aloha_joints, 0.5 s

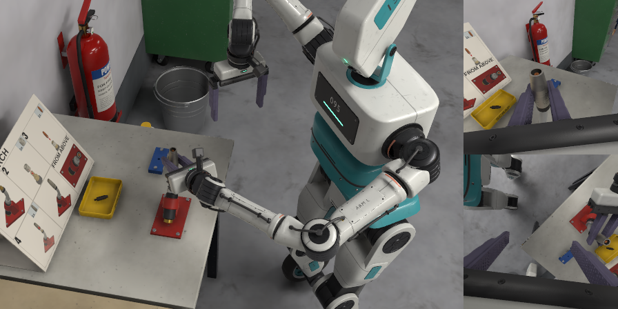R joints 144 42 -116 117 -51 86 153, 343 -169 321, 0 0 -100, 100 3 0, 128. L joints 70 13 -81 72 116 -34 -52, 537 -186 177, 10 -91 -41, -99 -10 0, 26. Torso joints 374. Base. Camera 915 984 1516, -30 -61 -73, -91 41 3
[1.226, 0.227, -1.410, 1.262, 2.026, -0.591, -0.906, 0.20, 2.506, 0.726, -2.027, 2.043, -0.882, 1.493, 2.668, 1.00, 0.374, 0.000, 0.000, 0.000]

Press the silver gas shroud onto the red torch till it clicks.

[1.238, 0.241, -1.412, 1.288, 2.008, -0.592, -0.877, 0.00, 2.508, 0.725, -2.025, 2.042, -0.879, 1.495, 2.669, 1.00, 0.374, 0.000, 0.000, 0.000]
